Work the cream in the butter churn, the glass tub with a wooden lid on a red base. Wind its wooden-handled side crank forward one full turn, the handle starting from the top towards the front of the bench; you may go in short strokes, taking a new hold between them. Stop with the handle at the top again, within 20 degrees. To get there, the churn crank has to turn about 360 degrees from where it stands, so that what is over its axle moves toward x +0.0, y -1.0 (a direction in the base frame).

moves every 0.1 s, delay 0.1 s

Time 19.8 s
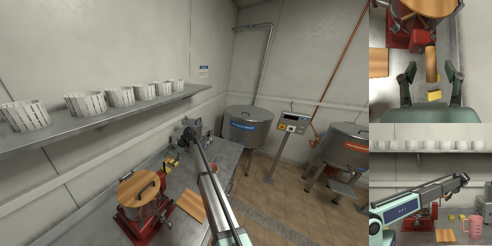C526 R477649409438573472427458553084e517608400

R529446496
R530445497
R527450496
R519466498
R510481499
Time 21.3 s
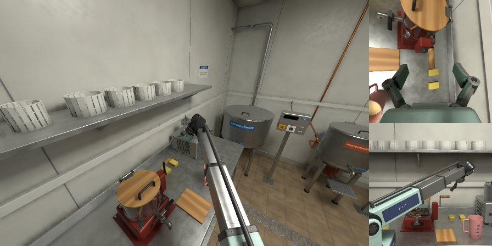C526 R489627408438573472426458553096e527590399

done
